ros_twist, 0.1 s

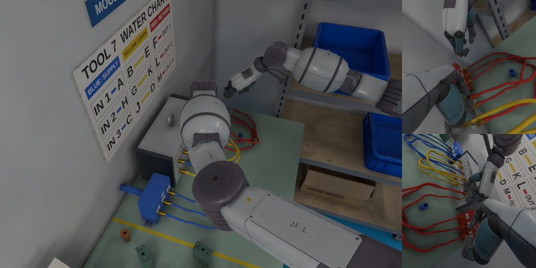R 711 -496 143, 35 -23 -91, 55 83 0, 13, tips 24 35 133, 26 81 135, 9 54 93. L 756 -317 105, 15 12 -98, -33 94 7, 2, tips 27 -42 134, 28 -72 137, 9 -56 79. Base. Camera 299 428 961, 37 -58 -73, -85 -53 0

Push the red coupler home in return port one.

right_twist: {linear: {x: 0.000, y: 0.000, z: 0.000}, angular: {x: 0.00, y: 0.00, z: 0.00}}
right_gripper: {position: 0.013}
right_thumb: {thumb_x: 0.000, thumb_y: 0.000, thumb_z: 0.000}
right_index: {index_x: 0.000, index_y: 0.000, index_z: 0.000}
right_middle: {middle_x: 0.000, middle_y: 0.000, middle_z: 0.000}
left_twist: {linear: {x: -0.026, y: -0.009, z: 0.000}, angular: {x: 0.01, y: -0.08, z: -0.16}}
left_gripper: {position: 0.003}
left_thumb: {thumb_x: -0.006, thumb_y: 0.015, thumb_z: -0.008}
left_index: {index_x: 0.000, index_y: 0.000, index_z: 0.000}
left_middle: {middle_x: 0.000, middle_y: 0.000, middle_z: 0.000}
cmd_vel: {linear: {x: 0.000, y: 0.000}, angular: {z: 0.00}}
